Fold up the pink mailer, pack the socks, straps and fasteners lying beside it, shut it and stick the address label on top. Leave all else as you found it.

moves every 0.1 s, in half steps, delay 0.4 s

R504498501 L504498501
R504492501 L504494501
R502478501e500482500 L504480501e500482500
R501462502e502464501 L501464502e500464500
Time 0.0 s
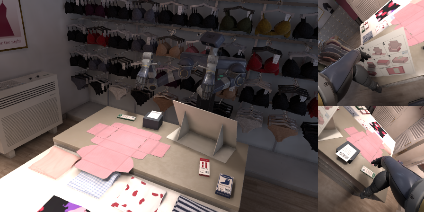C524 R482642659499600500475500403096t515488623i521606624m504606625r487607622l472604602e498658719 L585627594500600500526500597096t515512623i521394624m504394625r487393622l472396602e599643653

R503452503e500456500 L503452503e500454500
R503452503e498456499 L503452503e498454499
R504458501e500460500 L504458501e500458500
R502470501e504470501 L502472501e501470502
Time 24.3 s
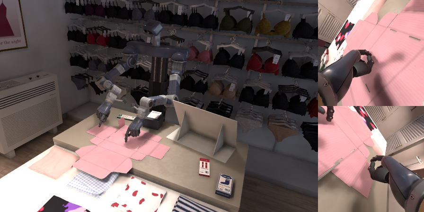C524 R415688587475597494472486405000t533578594i529609621m506540564r490538559l478537555e396651684 L476694556510599502565492576000t533422594i529390621m506460564r490463559l478462555e535658634

R499504496499500502500
hold
R500500500
R498510493500498500500
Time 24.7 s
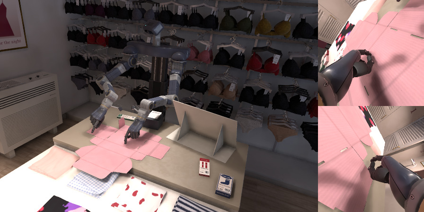C524 R407692577466594496472485405000t533578594i529609621m506540564r490538559l478537555e400647676 L476697555508600499566495575000t533422594i529390621m506460564r490463559l478462555e535659635

R496530478
R499538477500498500500
R504532487500498500500
R508520494
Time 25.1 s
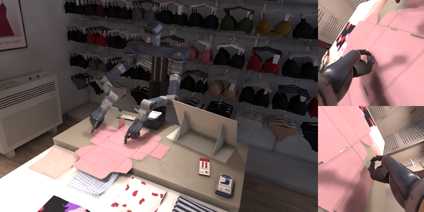C524 R407693577465594496472485405000t533578594i529609621m506540564r490538559l478537555e400647676 L475697555507600499566496575000t533422594i529390621m506460564r490463559l478462555e535660635

R512508495
R511508497498498491500i501499501 Li501500501
R509508498496496478500
R502508499493494467500i502498501
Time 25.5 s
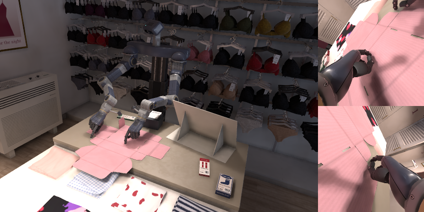C524 R407699573465594495473485405000t533578594i529610621m506540564r490538559l478537555e403648673 L475697555507600498566497575000t533422594i529391621m506460564r490463559l478462555e535660635

R500508500492494464500i503497501e481510528 Li500501500
R502508501492494464500e484508526
R502508501492492464500i504497501e489510524
R504508499493492462500e491510522 Li501500500
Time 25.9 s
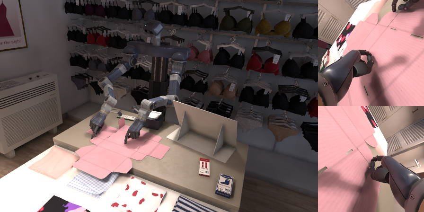C524 R409700572472596492473485405000t533578594i526612621m506540564r490538559l478537555e403649674 L476697555507600498566497575000t533422594i529390622m506460564r490463559l478462555e535660635

R506506500493492462500i505497501e492510519
R509504498492492464500
R511502497490492464500i506497501 Li501499500
R514498496491492466500i506497501
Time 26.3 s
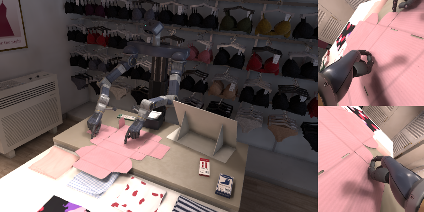C524 R409701572498599485473485405000t533578594i526611621m506540564r490538559l478537555e400652681 L475697555507600498566497575000t533422594i528391622m506460564r490463559l478462555e535660635

R513492498492492470500i507497501 Li502500500
R518486497494492479500 Li502502500
R518484497497494491500i505499500
R515486498i503500500
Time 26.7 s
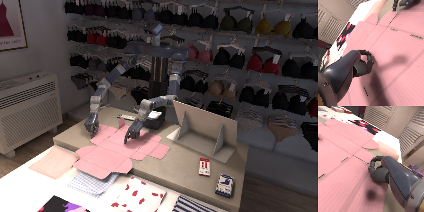C524 R409702571525594478471485405000t533578594i526610621m506540564r490538559l478537555e399654685 L475697555507600498566496575000t533422594i528389621m506460564r490463559l478462555e535660635

Li501504501
Ri502500500
R504498499
Ri501500500
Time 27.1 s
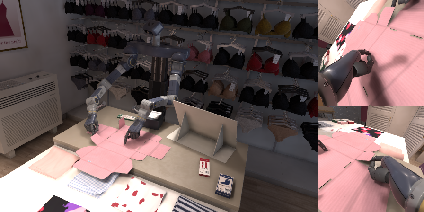C524 R412700570540588475472486405000t533578594i532608622m506540564r490538559l478537555e400656685 L476697555507600499565496575000t533422594i529387620m506460564r490463559l478462555e535660635

R502498501500500500500
R502498501i500501499 Li501505502
R510492495
R521482486501498504500i499502499e497482482 Li501506503
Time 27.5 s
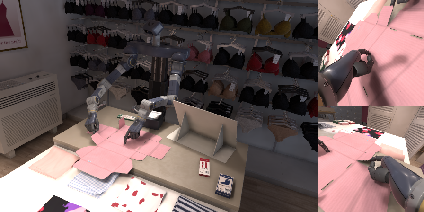C524 R413699570540588475473486405000t533578594i533608622m506540564r490538559l478537555e400656685 L475698555507600499565496576000t533422594i529387619m506460564r490463559l478462555e535660635

R531478482502498507500i499502499e497476476
R534480483502500509500i498502500 Li501507503
R536482484503500511500i497501500 Li501509504
R539484483504498514500 Li501509504
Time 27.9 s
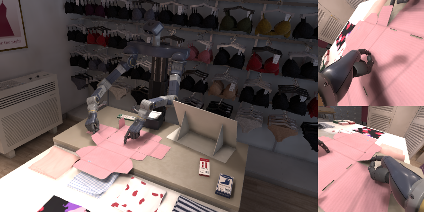C524 R413698570541588475473486405000t533578594i532608622m506540564r490538559l478537555e400655685 L475698555507600499565496576000t533422594i529387619m506460564r490463559l478462555e535660635

R539488481505494516500 Li501509503
R540496479504490520500 Li501507503
R539504481503490524500
R537510482505490526500 Li501507502
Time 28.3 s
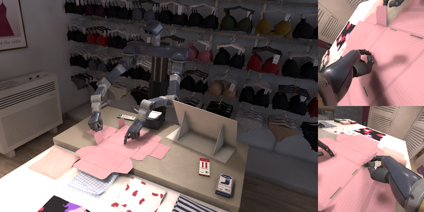C524 R420694566535591477474485404000t533578594i529611621m506540564r490538559l478537555e400651680 L475697555507600499565496576000t533422594i529388621m506460564r490463559l478462555e535660635

R532518485505488526500 Li501508502
R527524485504490522500
R522524488503494518500i502499500 Li501509503
R519520493500498513500 Li501510503
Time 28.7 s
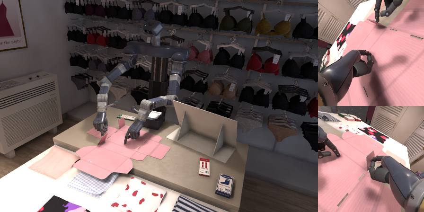C524 R427693562524595481481485403000t533578594i527610621m506540564r490538559l478537555e403647673 L475697555507600498565496576000t533422594i529388621m506460564r490463559l478462555e535660635

R511514497500500506500
R503504503 Li500511503
R495486509e489490503
R488464513 Li500512503
